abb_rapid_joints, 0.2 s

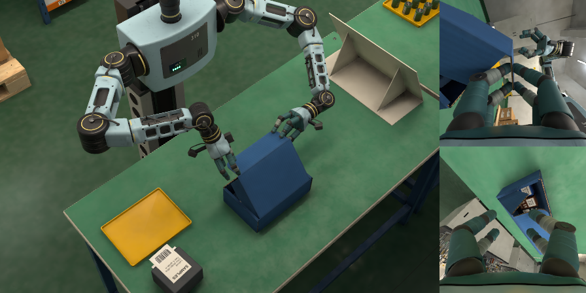R joints 98 53 -94 119 77 -71 -84, 497 -134 1044, 39 17 -90, -83 48 -27, 49, tips 18 -33 131, 19 33 131, -19 33 131, -19 -32 131. L joints 60 55 -89 84 0 60 -133, 478 103 995, 2 -100 0, -23 -1 97, 0, tips 19 5 130, 19 -7 131, -19 -5 130, -19 7 131. Torso joints 732. Base. Camera 1265 -816 2500, -47 39 -80, 65 76 -1
T_ROB_R: MoveAbsJ [97.9,53.1,-94.1,118.9,77.5,-71.0,-84.1], vmax, fine, tool0;
T_ROB_R: g_MoveTo 49.5;
T_ROB_R: Set_thumb [18.4,-32.9,130.7];
T_ROB_R: Set_index [18.6,32.8,130.8];
T_ROB_R: Set_middle [-18.6,32.5,130.7];
T_ROB_R: Set_ring [-18.6,-32.4,131.0];
T_ROB_L: MoveAbsJ [60.2,55.3,-89.1,84.3,-0.2,60.0,-132.7], vmax, fine, tool0;
T_ROB_L: g_MoveTo 0.0;
T_ROB_L: Set_thumb [18.6,5.1,129.9];
T_ROB_L: Set_index [18.6,-7.2,131.1];
T_ROB_L: Set_middle [-18.6,-4.9,130.4];
T_ROB_L: Set_ring [-18.6,7.5,130.8];
Set_torso [731.8];
Set_base [0.0,0.0,0.0];

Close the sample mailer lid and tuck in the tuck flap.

T_ROB_R: MoveAbsJ [99.0,43.0,-93.3,110.8,83.3,-75.9,-92.3], vmax, fine, tool0;
T_ROB_R: g_MoveTo 50.1;
T_ROB_R: Set_thumb [18.4,-33.2,130.7];
T_ROB_R: Set_index [18.6,33.3,130.8];
T_ROB_R: Set_middle [-18.6,32.9,130.6];
T_ROB_R: Set_ring [-18.6,-32.9,131.0];
T_ROB_L: MoveAbsJ [60.1,55.4,-88.9,84.4,-0.1,60.0,-133.2], vmax, fine, tool0;
T_ROB_L: Set_thumb [18.5,-15.9,116.9];
T_ROB_L: Set_index [18.6,30.2,101.6];
T_ROB_L: Set_middle [-18.6,29.0,103.8];
T_ROB_L: Set_ring [-18.6,-28.5,102.8];
Set_base [-0.2,0.0,0.0];
